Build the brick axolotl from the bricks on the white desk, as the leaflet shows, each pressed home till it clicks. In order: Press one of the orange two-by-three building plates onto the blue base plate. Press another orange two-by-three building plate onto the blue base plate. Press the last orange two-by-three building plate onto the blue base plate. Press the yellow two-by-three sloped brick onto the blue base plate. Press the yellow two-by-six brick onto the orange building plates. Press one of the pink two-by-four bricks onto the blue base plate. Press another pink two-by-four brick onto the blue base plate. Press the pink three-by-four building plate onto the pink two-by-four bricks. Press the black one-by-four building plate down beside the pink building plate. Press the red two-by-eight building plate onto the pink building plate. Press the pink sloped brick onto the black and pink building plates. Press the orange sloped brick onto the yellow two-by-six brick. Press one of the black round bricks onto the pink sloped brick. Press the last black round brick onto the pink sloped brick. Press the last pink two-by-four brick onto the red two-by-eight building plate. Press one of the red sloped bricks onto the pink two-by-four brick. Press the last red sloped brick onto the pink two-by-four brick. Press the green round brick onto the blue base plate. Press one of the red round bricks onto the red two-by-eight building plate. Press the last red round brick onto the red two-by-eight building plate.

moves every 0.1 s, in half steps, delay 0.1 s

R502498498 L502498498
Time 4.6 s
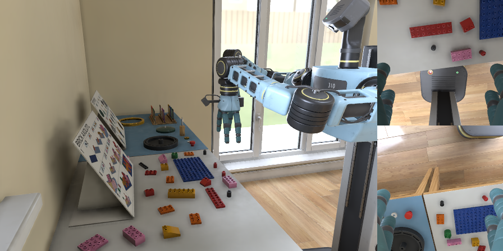C516 R554563579498600500511500401112t519434631i519566631m481566631r481434631e609541621 L536569477500600500489500599112t519566631i519434631m481434631r481566631e578536417

R502494498 L502494498
R502482498e498486498 L502484498e500484502
R504466498e500468500 L502466498e500468502
R504448498e500450500 L504448500e500450500
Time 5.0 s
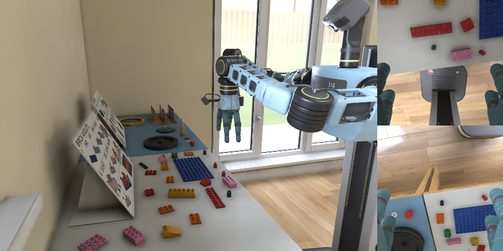C516 R553561579499600500511500401112t519434631i519566631m481566631r481434631e608539621 L536566477500600500489500599112t519566631i519434631m481434631r481566631e578533417

R504436500e496444498 L504436498e500440502
R502430500e494442499 L504430498e498436502
R502436498e494446499 L502436498e498440502
R502444498e496450498 L502444500e498446502
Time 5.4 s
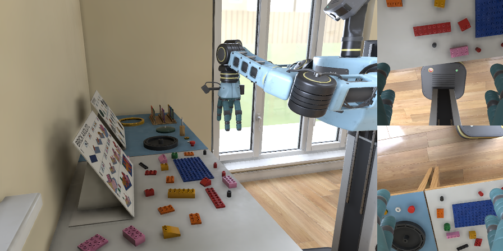C516 R554550579499600500511500401112t519434631i519566631m481566631r481434631e608529620 L536555477500600500489500599112t519566631i519434631m481434631r481566631e578523417

R502446498e498450498 L502448498e500448502
R504442498e498446498 L502444498e500446502
R504444498e498448500 L504444498e498446500
R504452500e500454500 L504452498e498452500
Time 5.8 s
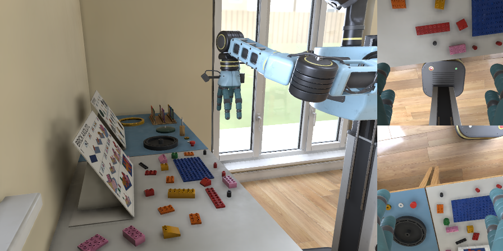C516 R554541579499600500511500401112t519434631i519566631m481566631r481434631e608520620 L536546477500600500489500599112t519566631i519434631m481434631r481566631e578514418

R502462500e502458500 L504462498e500458500
R502476498e502468500 L502476498e498472500
R502488498
hold
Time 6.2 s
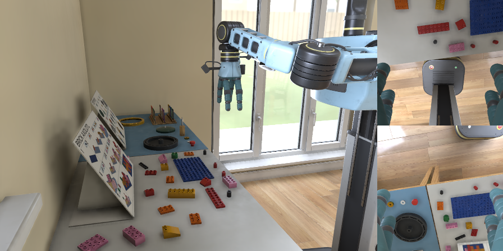C516 R554537579499600500511500401112t519434631i519566631m481566631r481434631e609514621 L536542477500600500489500599112t519566631i519434631m481434631r481566631e578509417

hold
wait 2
R499500494500498500500
R494504487498494500500e490500497
R490508481498490500500e485494496
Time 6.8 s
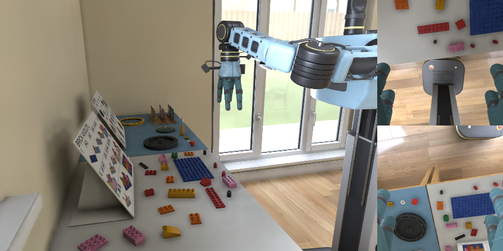C516 R553537578499600500512500401112t519434631i519566631m481566631r481434631e608515620 L536542477500600500489500599112t519566631i519434631m481434631r481566631e578509417

R485512476496486500500e488488497
R481514472496484500500e483486496
R479516470496482500500e479482494
R477518470498482500500e477478493 Le498500502
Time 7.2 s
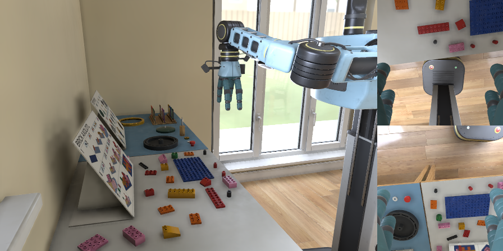C516 R550539574499600497521498402112t519434631i519566631m481566631r481434631e605512620 L536542477500600500489500599112t519566631i519434631m481434631r481566631e578509417

R477518472498482500500
R475518479500482500500
R476520487500484502500
R479518494502486502500
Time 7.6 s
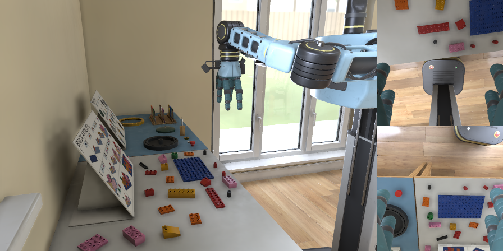C516 R546543571500600497531497405112t519434631i519566631m481566631r481434631e601511618 L536542477500600500489500599112t519566631i519434631m481434631r481566631e578509417

R480516502502490502500
R485512506502494502500e494482501
R487510510504496504500
R491506509
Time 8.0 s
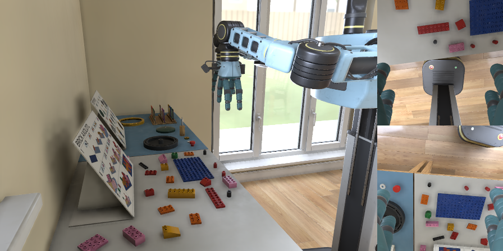C516 R542546572499600498535499406112t519434631i519566631m481566631r481434631e600510617 L536542477500600500489500599112t519566631i519434631m481434631r481566631e578509417

R495504509502498502500
hold
hold
hold
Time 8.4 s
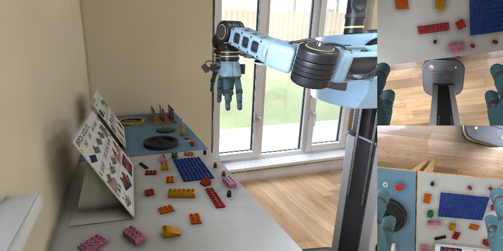C516 R541546573499600499536500407112t519434631i519566631m481566631r481434631e600509617 L536542477500600500489500599112t519566631i519434631m481434631r481566631e578509417

hold
hold
hold
R504498498
R506496495
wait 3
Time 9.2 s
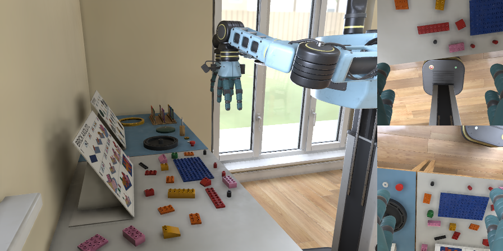C516 R541546573499600499536500407112t519434631i519566631m481566631r481434631e600509617 L536542477500600500489500599112t519566631i519434631m481434631r481566631e578509417

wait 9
L504496498
Re496500498 L507480489e503482492
L509464475500498500500e508464479
L518464446500492500500e522450447
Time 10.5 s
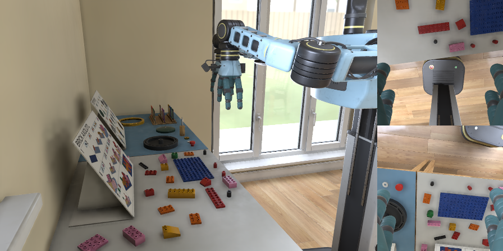C516 R541546573499600499536500407112t519434631i519566631m481566631r481434631e600509617 L537539476500600500489500599112t519566631i519434631m481434631r481566631e579507416

L529478414500484500500e539452417
L537496385500474500500e555468397
R502498498 L543510364500466500500
L544516354500460498500
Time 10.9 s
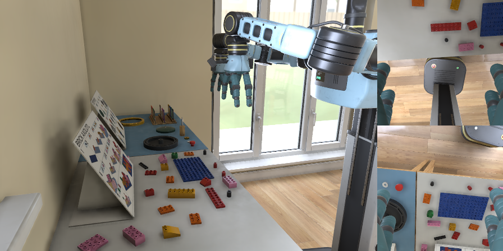C516 R542546573499600499536500407112t519434631i519566631m481566631r481434631e600509617 L542537460499600500477500597112t519566631i519434631m481434631r481566631e587501400

L545516350500456498500
L545518350500454498500
L545520350500452498500
L545522350500454498500
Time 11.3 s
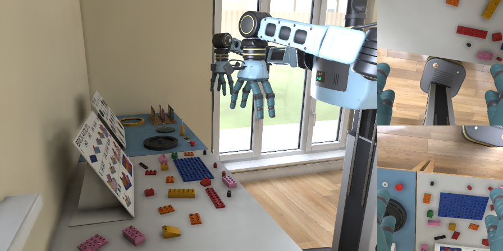C516 R541546573499600499536500407112t519434631i519566631m481566631r481434631e600510617 L549540436499600501453499588112t519566631i519434631m481434631r481566631e603504383

L545524350498456498500
L540524359498462498500
L536522375498470498500
L529518402498478498500
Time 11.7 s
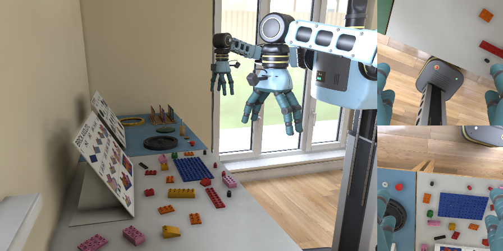C516 R542546573499600499536500407112t519434631i519566631m481566631r481434631e600510617 L556544412499600501435499576112t519566631i519434631m481434631r481566631e620506374

L522512427498486498500
L513508456498492500500
hold
hold
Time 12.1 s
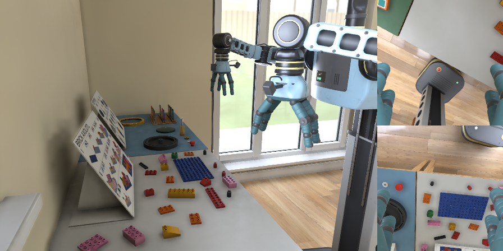C516 R541546573499600499536500407112t519434631i519566631m481566631r481434631e600510617 L558546403499600500430499571112t519566631i519434631m481434631r481566631e627507372

hold
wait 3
L504498502
hold
hold
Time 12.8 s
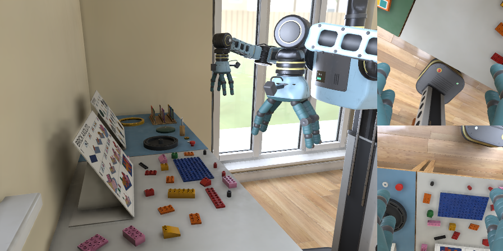C516 R541546573499600499536500407112t519434631i519566631m481566631r481434631e600510617 L559546403499600500430500571112t519566631i519434631m481434631r481566631e627507372

hold
hold
B505495496
B514485489
B523475482
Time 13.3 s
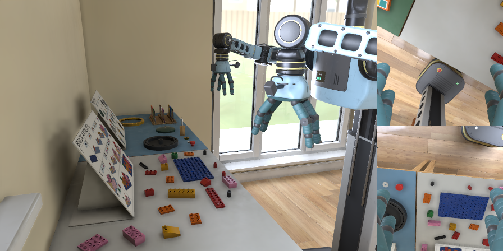C516 R541545574498600500535500406112t519434631i519566631m481566631r481434631e599510620 L557546404499600500430499572112t519566631i519434631m481434631r481566631e622507375

B531466476
B537459471
B540455468
B541454467
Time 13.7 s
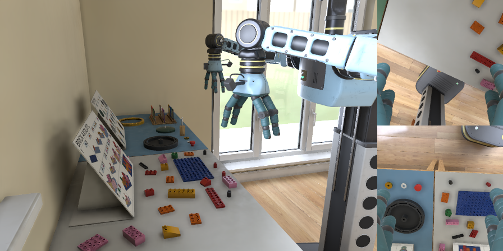C516 R531546597499600500528500404112t519434631i519566631m481566631r481434631e593510640 L534546427499600500436500577112t519566631i519434631m481434631r481566631e596507393

B540456468
B536460471
B530466476
B523475482
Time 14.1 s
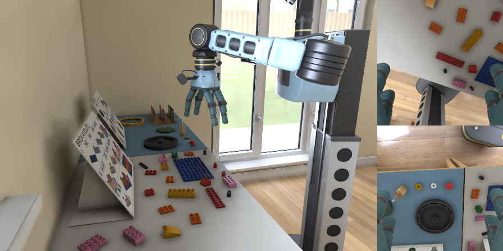C516 R523546625499600499519500402112t519434631i519566631m481566631r481434631e589509660 L510546455500600500443500582112t519566631i519434631m481434631r481566631e571507414

B514485489
hold
hold
hold
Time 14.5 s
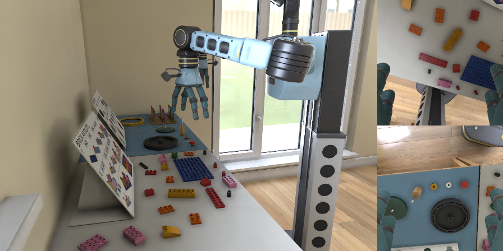C516 R521546633499600499517500401112t519434631i519566631m481566631r481434631e588509665 L504546464500600500446500584112t519566631i519434631m481434631r481566631e565507419

hold
R496504504500500500500
hold
hold
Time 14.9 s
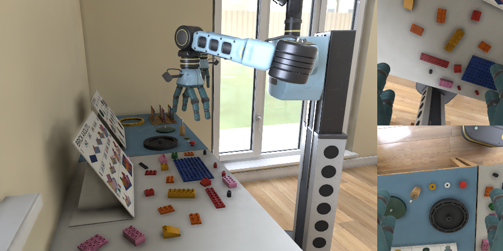C516 R521546633499600500517500401112t519434631i519566631m481566631r481434631e588510665 L504546463500600500445500584112t519566631i519434631m481434631r481566631e565507419

hold
L504498498
hold
hold
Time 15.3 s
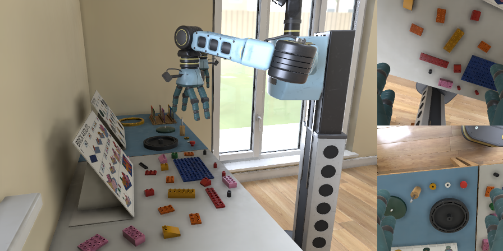C516 R521546633498600500517500401112t519434631i519566631m481566631r481434631e588510665 L504546463499600500445500584112t519566631i519434631m481434631r481566631e565507419

R496516486500486500500t500503500i500497500m500497500r500503500
R492532469500472500500t500512500i500488500m500488500r500512500
R486550451500452500500
R483560442500436500500t500511500i500489500m500489500r500511500
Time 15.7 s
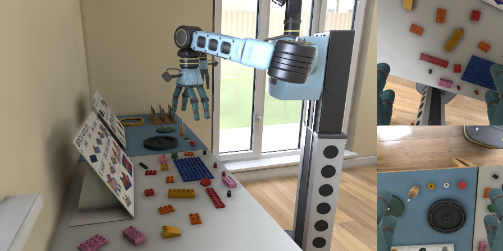C516 R520549630499600500526500403101t519442632i519559632m481559632r481441632e585511664 L504546463499600500445500584112t519566631i519434631m481434631r481566631e565507419

R479566438500422500500t500511499i500490499m500490499r500510499
R479568438500412500500t500511497i500489499m500489499r500511499
R479566438498406502500t500511491i500489494m500489494r500511494
R483564440498404502500t500517483i500487487m500487487r500513487
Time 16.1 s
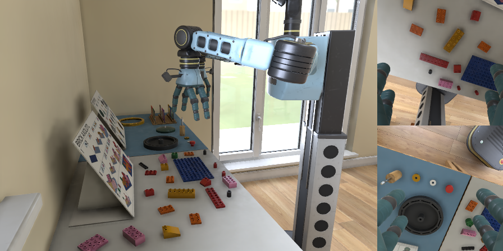C516 R517560620500600500565500424074t519456630i519546631m481546631r481454631e578515661 L504546463499600500446500584112t519566631i519434631m481434631r481566631e565507419

R483560440498404502500t500515484i500484483m500484483r500516483
R484556443498404502500t500511488i500487485m500487485r500513485
R484554445500404502500t500508493i500490489m500490489r500510489
R486552447500404502500t500503497i500492493m500492493r500508493e463516476
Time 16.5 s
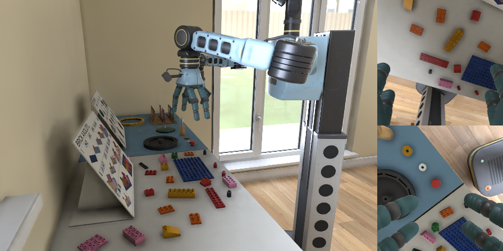C516 R513570611500600498595500470040t519473612i519529614m481529614r481471614e572520657 L504546463499600500446500584112t519566631i519434631m481434631r481566631e565507419

R488552447500404500500t500502498i500494496m500494496r500506496
R486550449498402500500t500502499i500498498m500498498r500502498
R486552449498402500500t500501499
R486554447498404502500t500504498i500496498m500496498r500504498
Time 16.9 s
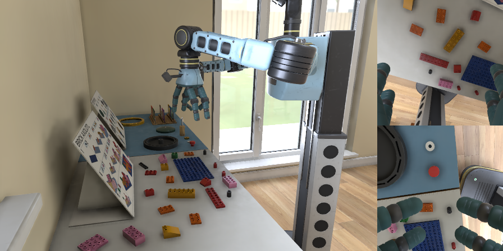C516 R510579602501600498597499525031t519476609i519524609m481524609r481476609e565522652 L504546463499600500445500584112t519566631i519434631m481434631r481566631e565507419

R486556447498404502500t500501500i500499500m500499500r500501500
R486556447498404502500t500502499i500496498m500496498r500504498
R484558447500404502500t500499501i500500501m500500501r500500501
R482562444500404502500
